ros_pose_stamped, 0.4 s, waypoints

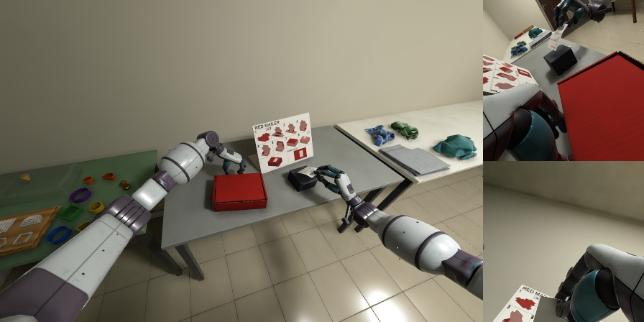R 698 -378 941, 76 60 -24, 24 8 97, 0, tips 21 51 152, 30 66 154, 6 68 154. L 784 40 856, -4 -1 -100, -19 98 0, 38, tips 22 -29 153, 30 -87 155, 6 -86 155. Base. Head 0 42. Camera 154 0 1519, 74 0 -67, 0 -100 0
right_pose: {position: {x: 0.6978, y: -0.3778, z: 0.9412}, orientation: {x: 0.373, y: 0.693, z: 0.565, w: 0.248}}
right_gripper: {position: 0.0000}
right_thumb: {thumb_x: 0.0214, thumb_y: 0.0509, thumb_z: 0.1523}
right_index: {index_x: 0.0296, index_y: 0.0664, index_z: 0.1542}
right_middle: {middle_x: 0.0059, middle_y: 0.0678, middle_z: 0.1545}
left_pose: {position: {x: 0.7842, y: 0.0398, z: 0.8559}, orientation: {x: 0.095, y: -0.995, z: 0.003, w: 0.020}}
left_gripper: {position: 0.0375}
left_thumb: {thumb_x: 0.0215, thumb_y: -0.0287, thumb_z: 0.1534}
left_index: {index_x: 0.0299, index_y: -0.0868, index_z: 0.1546}
left_middle: {middle_x: 0.0058, middle_y: -0.0864, middle_z: 0.1547}
base: {forward: 0.0000, left: 0.0000, turn_left: 0.000}
head: {pan: -0.002, tilt: 0.735}

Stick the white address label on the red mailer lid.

right_pose: {position: {x: 0.6877, y: -0.3497, z: 0.9535}, orientation: {x: 0.388, y: 0.682, z: 0.565, w: 0.255}}
right_gripper: {position: 0.0005}
right_thumb: {thumb_x: 0.0222, thumb_y: 0.0559, thumb_z: 0.1508}
right_index: {index_x: 0.0292, index_y: 0.0620, index_z: 0.1533}
right_middle: {middle_x: 0.0064, middle_y: 0.0663, middle_z: 0.1540}
left_pose: {position: {x: 0.7842, y: 0.0398, z: 0.8561}, orientation: {x: 0.095, y: -0.995, z: 0.003, w: 0.020}}
left_gripper: {position: 0.0309}
left_thumb: {thumb_x: 0.0215, thumb_y: -0.0323, thumb_z: 0.1524}
left_index: {index_x: 0.0300, index_y: -0.0841, index_z: 0.1541}
left_middle: {middle_x: 0.0058, middle_y: -0.0851, middle_z: 0.1542}
base: {forward: 0.0000, left: 0.0001, turn_left: 0.000}
